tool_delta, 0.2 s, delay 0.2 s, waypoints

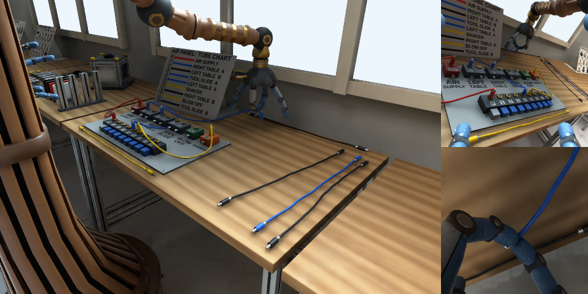R 154 430 1222, 0 100 0, 51 0 86, 0, tips 0 -9 165, 121 0 174, 0 10 165, -121 0 174. L -664 261 1173, 98 -1 19, 5 -95 -32, 195, tips 0 110 179, 110 0 179, 0 -109 179, -109 0 179. Camera 505, 0 44 90, 100 0 0

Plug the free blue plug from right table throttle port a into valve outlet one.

R500500500500500501500t500506495i500500500m500492494r500500500 L500500500500501500500t500501500i500500501m500500500r499500500
